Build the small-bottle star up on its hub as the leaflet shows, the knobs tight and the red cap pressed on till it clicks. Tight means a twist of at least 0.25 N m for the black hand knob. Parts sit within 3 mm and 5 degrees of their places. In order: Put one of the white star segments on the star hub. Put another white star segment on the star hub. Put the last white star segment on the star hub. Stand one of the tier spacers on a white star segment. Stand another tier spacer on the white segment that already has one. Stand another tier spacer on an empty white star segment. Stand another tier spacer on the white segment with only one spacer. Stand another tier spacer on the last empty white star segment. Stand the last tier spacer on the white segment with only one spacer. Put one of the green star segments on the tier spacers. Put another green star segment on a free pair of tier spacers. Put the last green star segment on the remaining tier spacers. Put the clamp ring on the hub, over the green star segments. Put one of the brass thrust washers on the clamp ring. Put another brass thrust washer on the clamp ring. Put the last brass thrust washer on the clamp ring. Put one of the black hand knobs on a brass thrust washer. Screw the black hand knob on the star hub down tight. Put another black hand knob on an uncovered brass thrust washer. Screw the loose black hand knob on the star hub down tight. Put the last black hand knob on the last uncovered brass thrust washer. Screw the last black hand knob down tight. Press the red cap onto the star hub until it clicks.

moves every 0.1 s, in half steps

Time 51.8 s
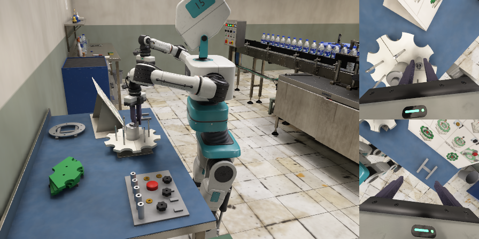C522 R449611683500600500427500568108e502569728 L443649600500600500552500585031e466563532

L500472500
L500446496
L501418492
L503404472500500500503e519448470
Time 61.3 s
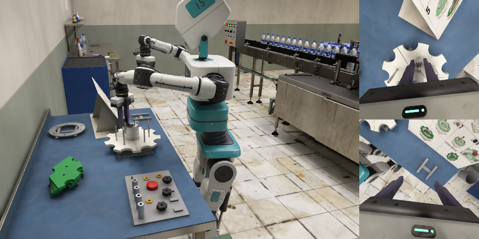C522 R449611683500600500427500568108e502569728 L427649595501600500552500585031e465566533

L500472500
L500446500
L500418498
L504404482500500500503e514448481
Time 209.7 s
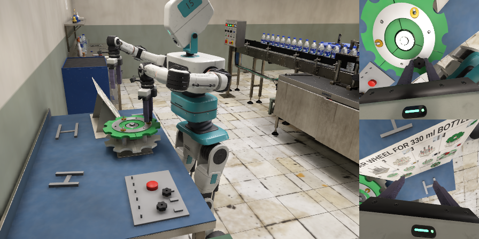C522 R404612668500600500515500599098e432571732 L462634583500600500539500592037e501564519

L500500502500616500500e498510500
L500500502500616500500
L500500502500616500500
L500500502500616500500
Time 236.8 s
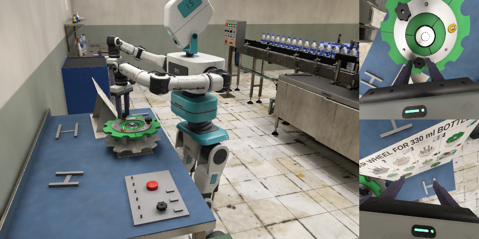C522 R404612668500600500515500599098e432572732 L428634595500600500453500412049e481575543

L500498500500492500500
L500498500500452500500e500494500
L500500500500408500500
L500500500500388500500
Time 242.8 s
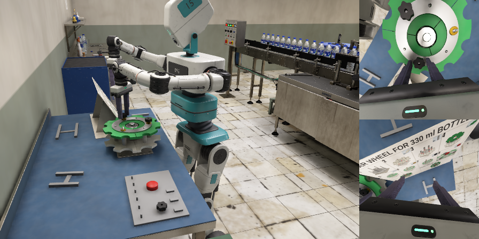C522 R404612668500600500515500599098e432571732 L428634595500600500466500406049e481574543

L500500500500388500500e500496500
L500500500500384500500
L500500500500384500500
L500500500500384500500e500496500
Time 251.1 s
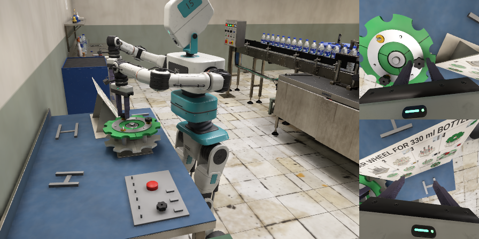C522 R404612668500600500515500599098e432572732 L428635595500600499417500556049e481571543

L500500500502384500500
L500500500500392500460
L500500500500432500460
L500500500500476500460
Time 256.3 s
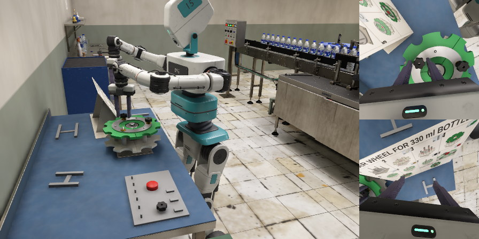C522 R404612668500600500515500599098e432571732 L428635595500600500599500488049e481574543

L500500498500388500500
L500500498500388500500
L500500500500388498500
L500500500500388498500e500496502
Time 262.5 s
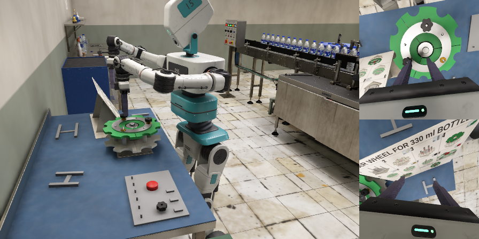C522 R404612668500600500515500599098e432572732 L434626581500600500536500407051e486570534

L553506381500434500500
L555512379500436498500
L555518379500440498500
L553522379500446498500
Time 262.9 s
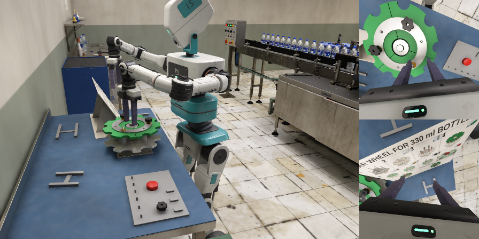C522 R404612668500600500515500599098e432572732 L445629555499600501574501433051e504573514

L553522379498448498500e586510445
L553524379498450498500e589506453
L553526379500450498500e589508461
L553528379500452498500
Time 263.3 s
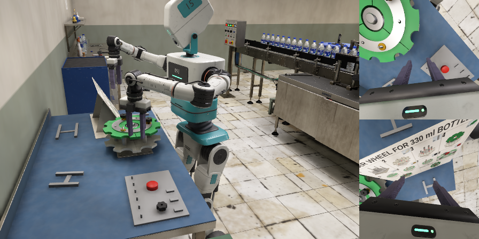C522 R404612668500600500515500599098e432572732 L457634528500600501594501466051e524575503

L553528381498452498500
L553530381498452500500
L551530381500452500500
L551532381500450500500
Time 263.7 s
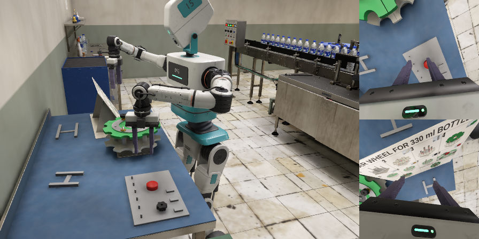C522 R404612668500600500515500599098e432572732 L468641502500600501600500502051e541579499

L550534383498448500500e549506495
L550536383498446500500e540504498
L550536383498442500500e528508499
L550540385498440500500e518512500
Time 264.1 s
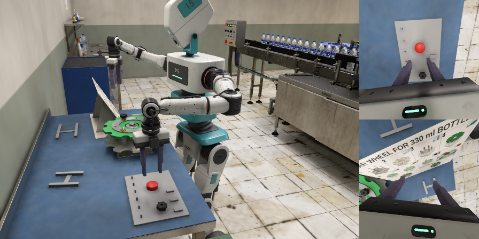C522 R404612668500600500515500599098e432572732 L479649476500600501590500543051e550581498

L548542390498442500500e504510498
L542540402498448500500
L532536423498466500500
L521534448498484500500
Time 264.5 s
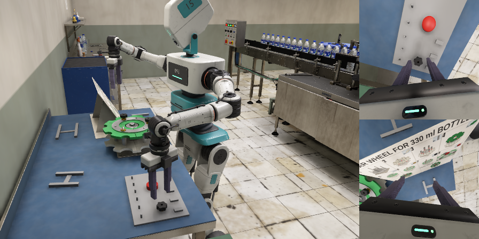C522 R404612668500600500515500599098e432572732 L487656458500600501572499569051e550584498

L509526473498494500500
L501518492
L498510500
hold
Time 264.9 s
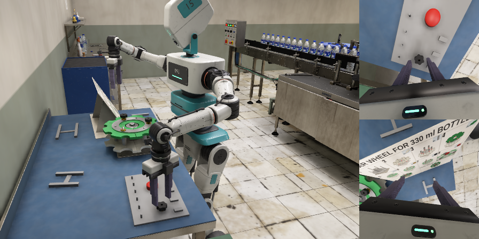C522 R404612668500600500515500599098e432572732 L488661455500600500571500571051e548585498

hold
hold
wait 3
L500514500
L500530502
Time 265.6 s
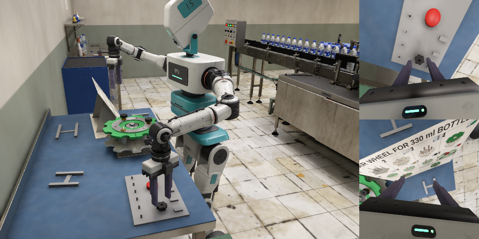C522 R404612668500600500515500599098e432572732 L488662455500600500571500571051e548586498

L500534502500502500500
L500530500
L500522500
L500514500500500500460
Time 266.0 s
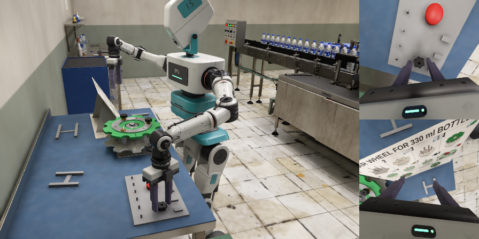C522 R404612668500600500515500599098e432572732 L488668455500600500571500570051e548588499

L500506500500500500460
L500500500500500500460
hold
L500500500500500500460
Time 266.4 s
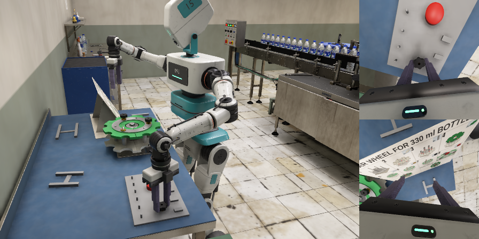C522 R404612668500600500515500599098e432572732 L488669455500600500571500570037e547588499

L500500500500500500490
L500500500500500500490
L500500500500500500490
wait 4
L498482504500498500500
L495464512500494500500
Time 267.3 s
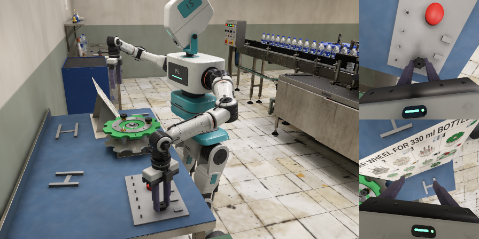C522 R404612668500600500515500599098e432572732 L488668455500600500571500570036e548588499

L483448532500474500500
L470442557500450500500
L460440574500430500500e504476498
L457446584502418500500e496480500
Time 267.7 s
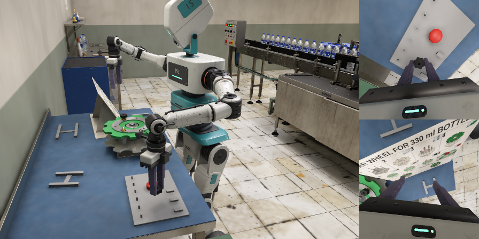C522 R404611668500600500515500599098e432572732 L482655466500600499543501590035e550584498

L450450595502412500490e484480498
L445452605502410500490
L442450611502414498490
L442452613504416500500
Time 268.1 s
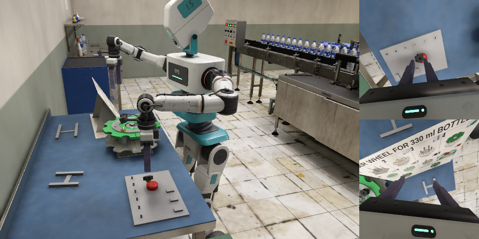C522 R404612668500600500515500599098e432572732 L471644488500600499480501598026e545580498

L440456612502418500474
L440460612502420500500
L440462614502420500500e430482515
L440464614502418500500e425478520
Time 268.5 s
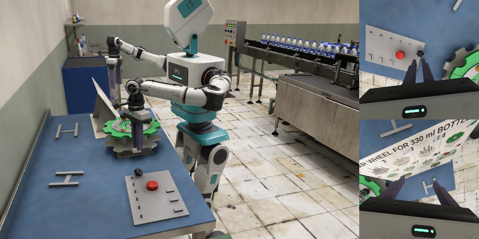C522 R404612668500600500515500599098e432572732 L460637510500600499433501574018e531577501

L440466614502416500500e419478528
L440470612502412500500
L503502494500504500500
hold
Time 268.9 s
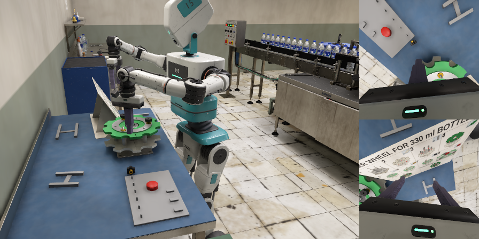C522 R403612668500600500515500599098e432571732 L449631529501600498407501537000e519574505

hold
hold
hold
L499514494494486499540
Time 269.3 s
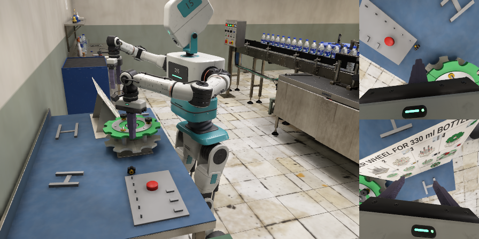C522 R404612668500600500515500599098e432571732 L452632525500600499411500545000e522575504

L500534484488470499540
L496556479482454500540
L495572475478446502540e483518506
L495576473476444503540e483518506
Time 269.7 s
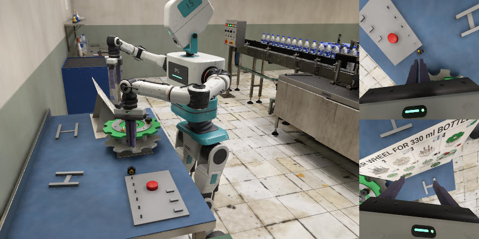C522 R404612668500600500515500599098e432571732 L451643521502599487401504515017e520578505

L497570476477448506535
L498556484483460506500
L497540488489474505500
L499526494
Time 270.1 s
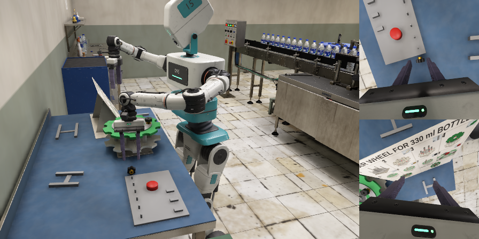C522 R404611668500600500515500599098e432572732 L450656517505597475401501483052e516583506

L500516498498498502500
L500508500
hold
hold
hold
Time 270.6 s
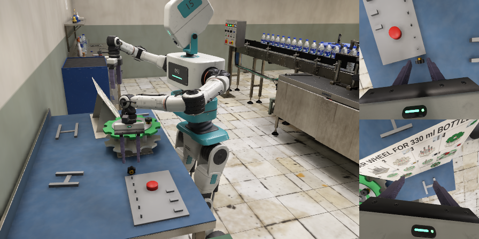C522 R404612668500600500515500599098e432572732 L450658516504597474402500482052e516584506

hold
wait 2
L498516500
L498532502500498500500
L498540502
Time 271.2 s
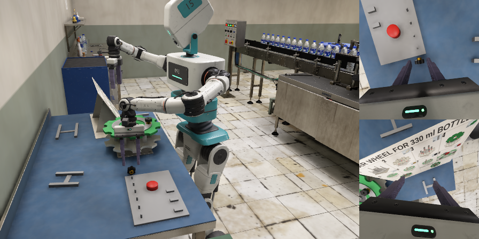C522 R404612668500600500515500599098e432572732 L450662517505597474402500482052e516586507

L498538500
L500536500
L500534502
L500524500
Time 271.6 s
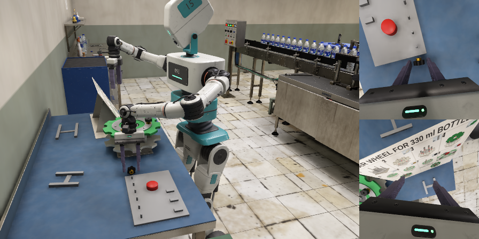C522 R404612668500600500515500599098e432572732 L450669517505597474402500482052e515590508

L500514500500500500460
L500508500500500500460
L500502500500500500460
hold
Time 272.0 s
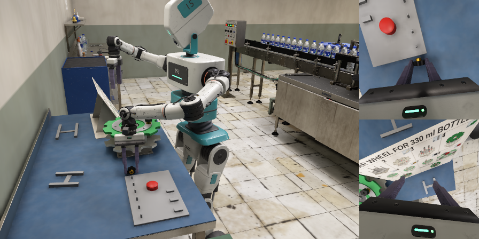C522 R404612668500600500515500599098e432572732 L450671516505597474402500482039e515591508

L500498500500500500461
hold
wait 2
L500484500
L500464502502500500500e502478496
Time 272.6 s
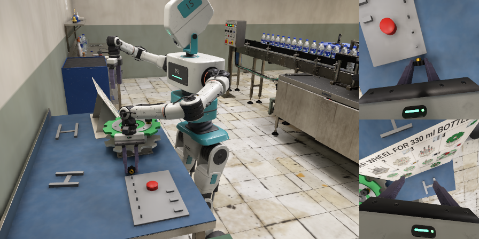C522 R404612668500600500515500599098e432572732 L450670516505596474402500482035e515590508

L497442506506500503500e507466493
L495428514512500503500
L491418525523498506500
L486414535537496512500
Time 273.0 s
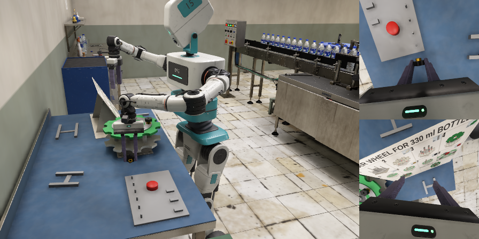C522 R404612668500600500514500599098e432571732 L449655520502599484402499481035e518584506

L483414550551496515500
L477416562561496516500
L473424570566496519500
L470434575568494519500
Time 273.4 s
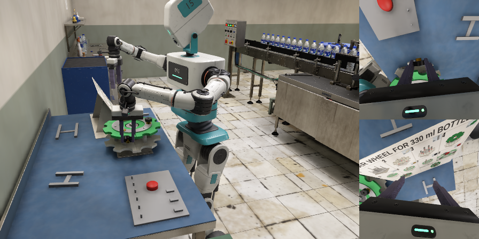C522 R404612668500600500515500599098e432571732 L445639531491598520403496477035e524583503

L470448579570494519500e519532496
L470458579570496519500
L472468574570496519500
L475476568569496517500
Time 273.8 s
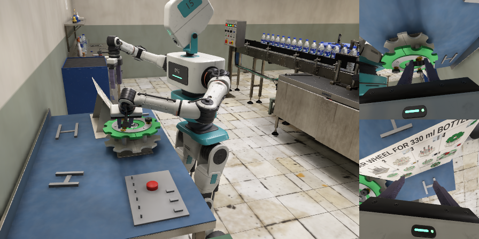C522 R404612668500600500515500599098e432571732 L438628547477573565404495472035e528593503

L478484556563496515500
L481490546555498512500
L486498535541498510500
L491506525527500507500
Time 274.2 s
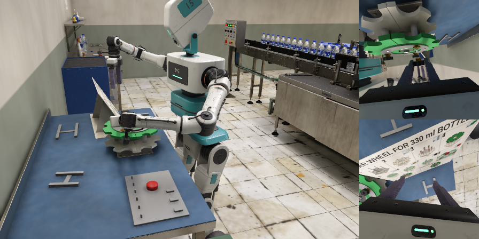C522 R404612668500600500515500599098e432571732 L434625560470532590405500468035e528607507

L495512514514500503500
L497512506
L500508502
hold
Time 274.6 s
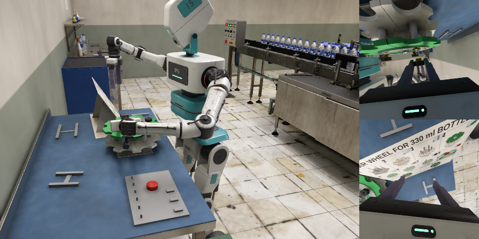C522 R404612668500600500515500599098e432571732 L433627562469526592405500468035e528610508

hold
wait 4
L500502500
L500506498
L502510498
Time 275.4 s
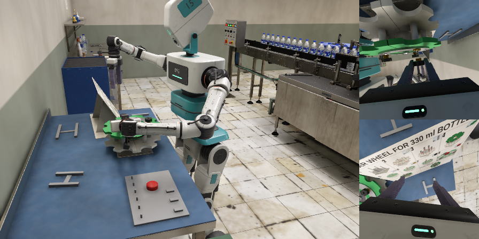C522 R404612668500600500515500599098e432571732 L433627561469527591405500468035e528610508

L502512500
L502512500
L500512500
L500510500
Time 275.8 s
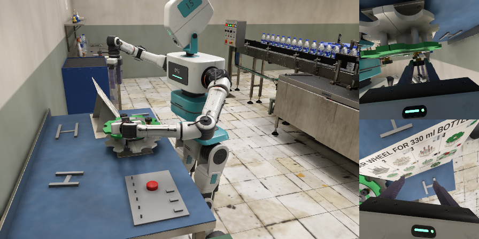C522 R404612668500600500515500599098e432571732 L433630561469526591405500468035e528611509

L500510500
L500512500
L500510500
hold
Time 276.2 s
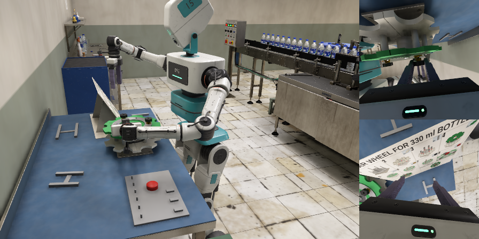C522 R404612668500600500515500599098e432571732 L433632561470527591405500468035e528612509

hold
L500502500500500498515
hold
hold
hold
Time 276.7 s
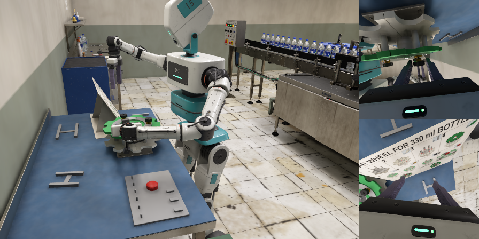C522 R404612668500600500515500599098e432571732 L433633561470527591405500468050e528612509

hold
hold
L500498500498500500500
L500498498488500497500e501478490
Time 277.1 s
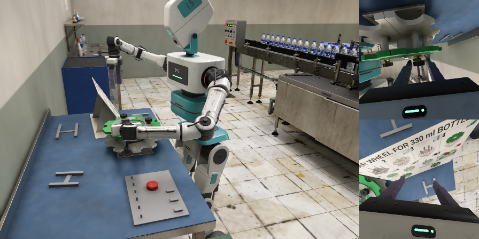C522 R404612668500600500515500599098e432571732 L433632561470527591405500468050e528612509

L500496498477500492500
L500496498467500489500
L500500498461500488500
L500500498457500486500
